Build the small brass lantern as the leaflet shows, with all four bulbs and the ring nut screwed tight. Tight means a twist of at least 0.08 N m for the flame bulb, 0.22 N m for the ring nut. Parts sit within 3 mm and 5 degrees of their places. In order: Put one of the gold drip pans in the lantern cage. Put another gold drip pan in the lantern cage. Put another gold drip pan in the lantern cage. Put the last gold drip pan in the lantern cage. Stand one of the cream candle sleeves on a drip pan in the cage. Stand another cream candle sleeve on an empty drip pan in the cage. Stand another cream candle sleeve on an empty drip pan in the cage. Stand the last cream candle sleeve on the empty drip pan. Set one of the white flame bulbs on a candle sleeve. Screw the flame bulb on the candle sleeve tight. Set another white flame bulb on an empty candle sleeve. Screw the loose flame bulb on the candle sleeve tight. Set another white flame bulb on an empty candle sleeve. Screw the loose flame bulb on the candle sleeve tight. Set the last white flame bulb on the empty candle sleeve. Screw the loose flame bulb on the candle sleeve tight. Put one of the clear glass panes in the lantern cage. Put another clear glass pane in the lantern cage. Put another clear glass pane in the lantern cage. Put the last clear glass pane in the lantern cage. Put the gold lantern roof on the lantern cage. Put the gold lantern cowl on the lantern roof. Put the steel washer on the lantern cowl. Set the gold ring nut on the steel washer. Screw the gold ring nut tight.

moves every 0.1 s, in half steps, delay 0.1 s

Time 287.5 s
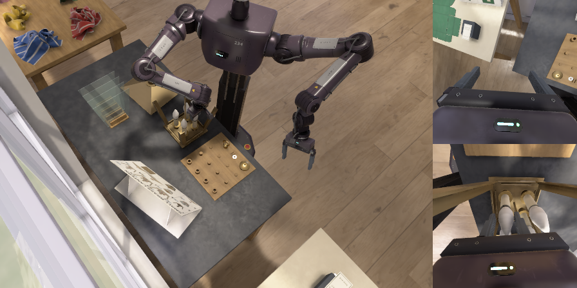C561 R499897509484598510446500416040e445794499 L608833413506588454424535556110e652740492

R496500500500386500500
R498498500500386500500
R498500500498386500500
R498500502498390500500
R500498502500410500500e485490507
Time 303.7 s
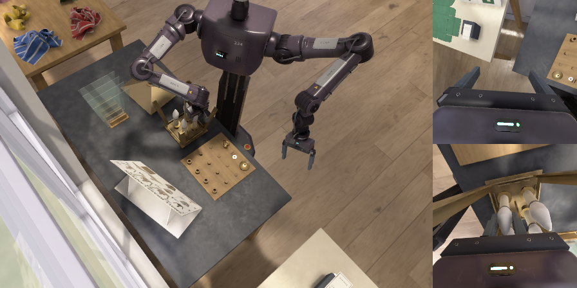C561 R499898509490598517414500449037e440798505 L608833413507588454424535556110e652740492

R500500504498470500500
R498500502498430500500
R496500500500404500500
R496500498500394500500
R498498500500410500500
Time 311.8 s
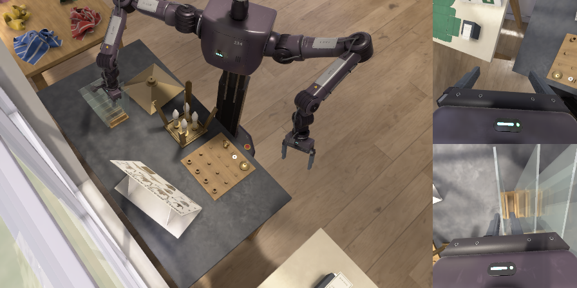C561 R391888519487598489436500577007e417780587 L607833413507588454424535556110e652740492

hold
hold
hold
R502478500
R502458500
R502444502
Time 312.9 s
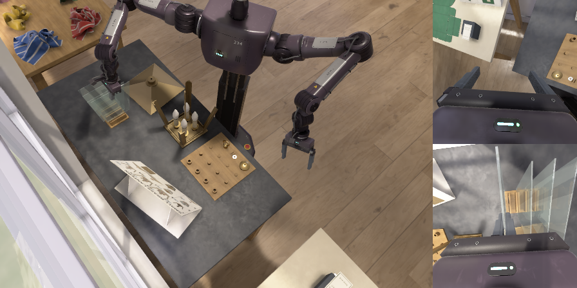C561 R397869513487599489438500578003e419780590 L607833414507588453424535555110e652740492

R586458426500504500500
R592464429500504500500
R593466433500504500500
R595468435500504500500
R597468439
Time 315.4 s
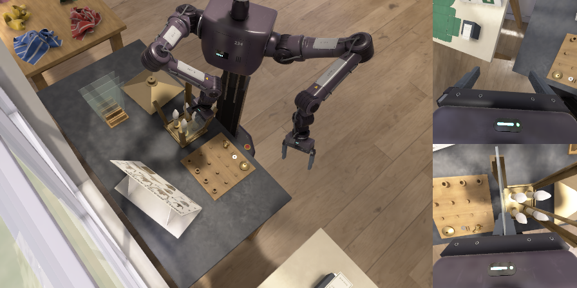C561 R502878489477597501437485576003e460764490 L608833413507588454424535556110e652740492

R500522502502498502500
R500508502
hold
hold
hold
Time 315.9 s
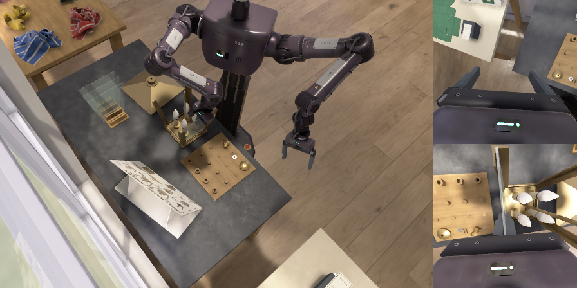C561 R502881489476597501437484576003e462767489 L608833413506588454424535556110e652740492

hold
R498498504
R495498506
hold
hold
hold
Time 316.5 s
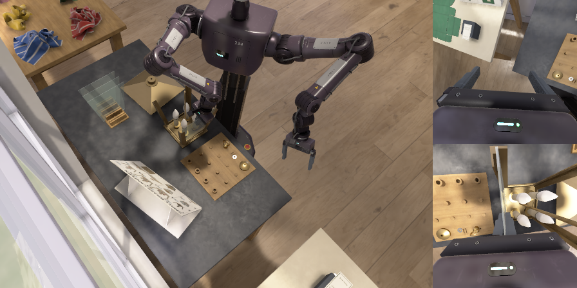C561 R501881489476597501437484576003e462767489 L608833413507588454424535556110e652740492

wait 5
R500500502
R500502502
R500504502
R500506502
R500508504
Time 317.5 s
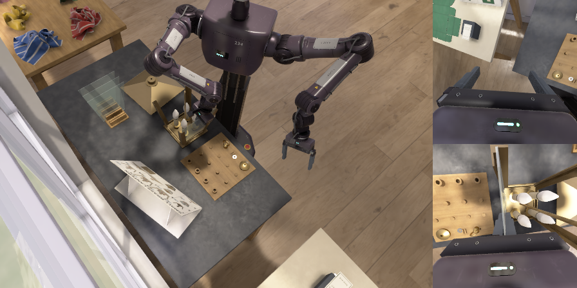C561 R502883489476597501437484576003e462768489 L608833413506588454424535556110e652740492

R500508504
R500508504
R498508504
R498508504
R498508504
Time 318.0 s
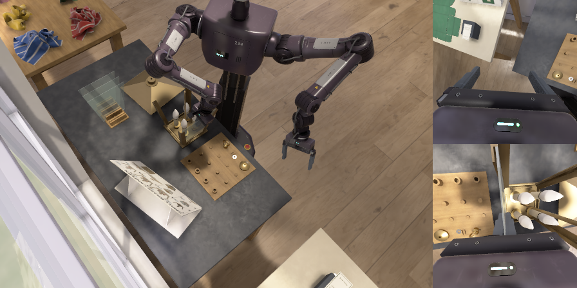C561 R502886489476597501437484576003e463770488 L608833413506588454424535556110e652740492

R500508502
R500508502
R500506504
R500506504
R500498502
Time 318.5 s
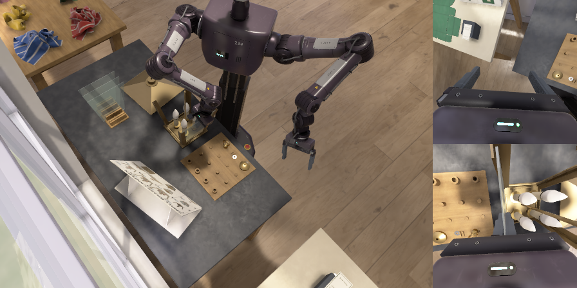C561 R501888489476597502437483576003e463772488 L608833413506588454424535556110e652740492

hold
hold
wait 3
R500498502500500500519
hold
hold
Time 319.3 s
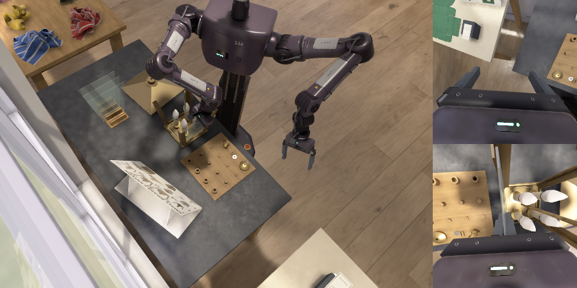C561 R502888489476597502437483576007e463772488 L608833413507588454424535556110e652740492

R498498504498500498500
R498500504
hold
R500498502
R502480500
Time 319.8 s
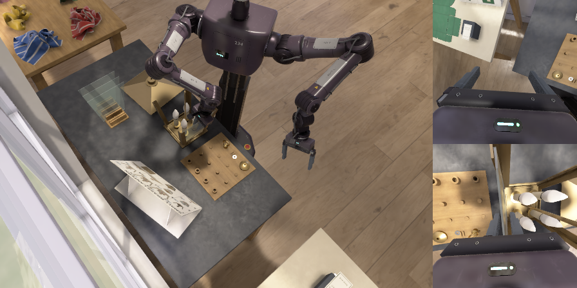C561 R501888489477597501437484576022e463772488 L608833413507588454424535556110e652740492

R504460498
R505442494
R503432492500500500511
R490430483500496500500
R473432471498492500500
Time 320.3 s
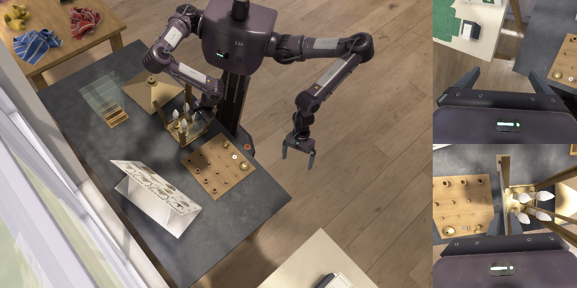C561 R502872486477597501436484575022e459761491 L608833413506588454424535556110e652740492

R446440456494490499500e454444538
R423448442492488499500e445448547
R412460437492488499500
R406470438490490499500
R409478443488490497500
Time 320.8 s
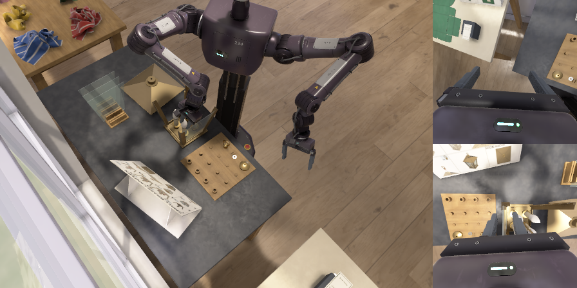C561 R481859470478597491428490569033e443749504 L608833413507588454424535556110e652740492

R419484450490492497500e441510548
R432486459492494497500e454518538
R447488471494494499500e469510529
R466490481496496500500e482508518
R479492488498498500500e487510511
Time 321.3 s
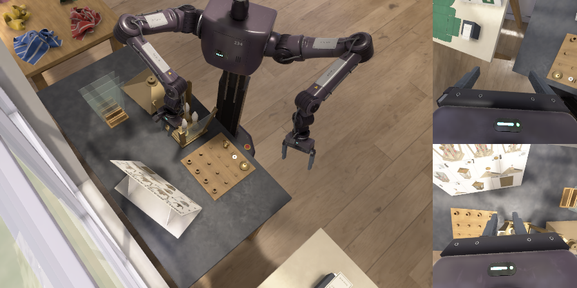C561 R465856459481597484424496564033e432751515 L608833413507588454424535556110e652740493

R490494495498498500500
hold
hold
hold
B494496492
B483489478
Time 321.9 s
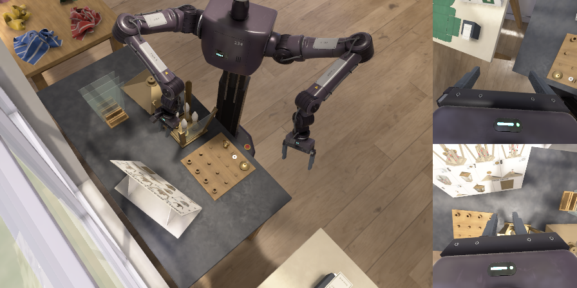C561 R463855458482597483423496564033e430752518 L607833413506588454425535556110e651740493

B471482463
B461477451
B453473442
B450471438
B452472439
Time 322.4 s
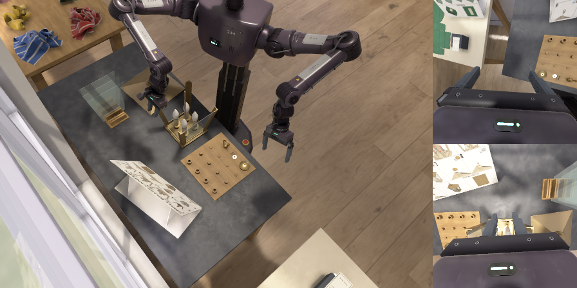C561 R443855498479597486436497576033e421752567 L577833428498588453436535568110e634740499

B457475445
B465480456
B476486469
B489493485
hold
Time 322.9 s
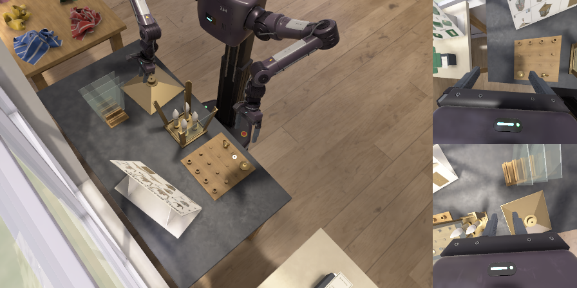C561 R432855539477597490449497586033e421752603 L552833447490588454448535578110e620740505

hold
R483502492498498500500 B500500500
R460500496496496500500e488518523
R434498497494496501500e483528528
R410498493492494501500e485526529
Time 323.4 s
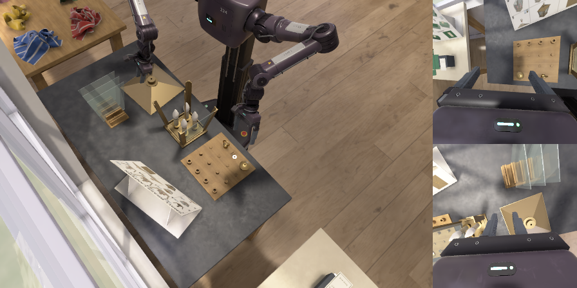C561 R426856535477597488448498585033e419755608 L552834445490588454448534578110e621740506

R395500482492492499500e485532529
R390504475492492499500
R390508473490492501500
R394514475488490501500
R411526483486488501500
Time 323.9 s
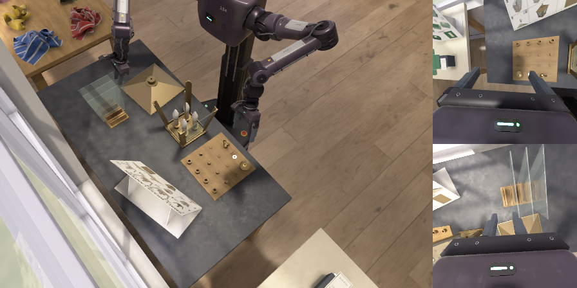C561 R396857529479595479442505581033e416763613 L552833446490588454448535578110e621740506

R429534489488488501500
R454542495492490499500
R480544498494494499500
R496534500
R502520500
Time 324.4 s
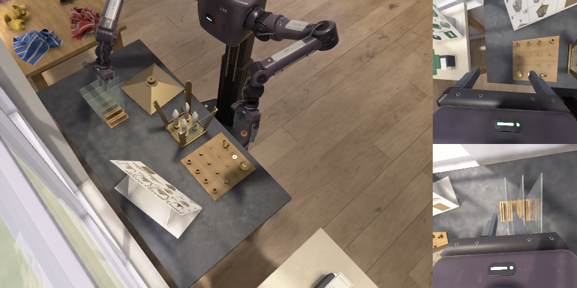C561 R382868527482594470435511575033e415770612 L552833447490588454448535578110e621740506

R502508500
hold
hold
hold
hold
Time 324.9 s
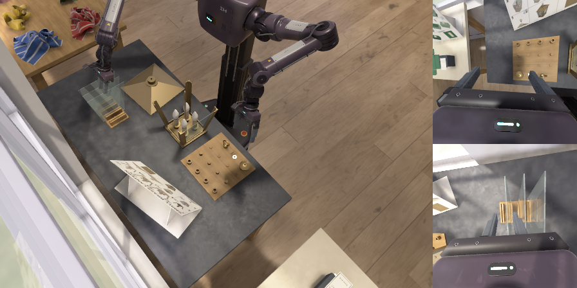C561 R382870526481593470435512575033e415770612 L552833447490588454448535578110e621740506

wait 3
R504498504
hold
hold
R500500502
R502510502502500502500
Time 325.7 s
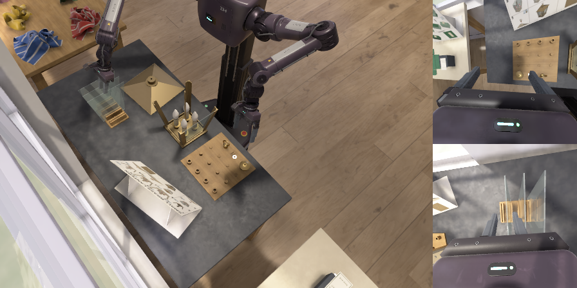C561 R382870526481593470435512575033e415770612 L552833446490588454448535578110e621740506

R504526502507500507500
R506538505511502511500
R506548505511504509500e506534464
R504550502507502507500
R504548502
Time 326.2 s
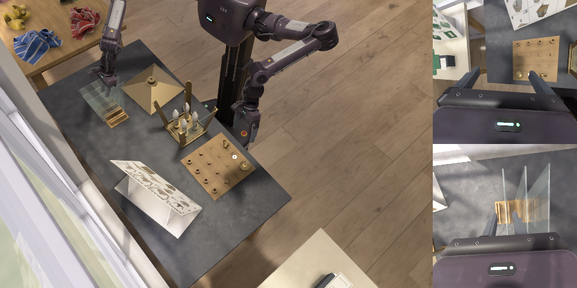C561 R383880526475594477436501577033e416777605 L552833446490588454448535578110e621740506

R502536504e504534484
R500524504500500500500e505528492
R499514506500500500467e503520492
R502506504
hold
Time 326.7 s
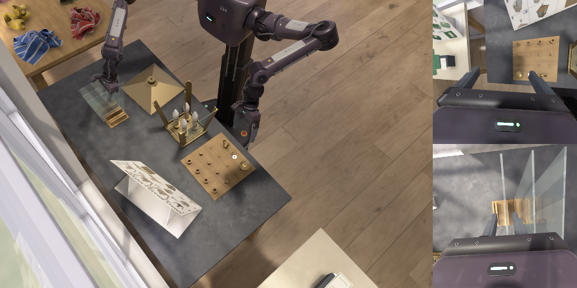C561 R383888527474594478436500577033e417782604 L552833447490588454448535578110e621740506

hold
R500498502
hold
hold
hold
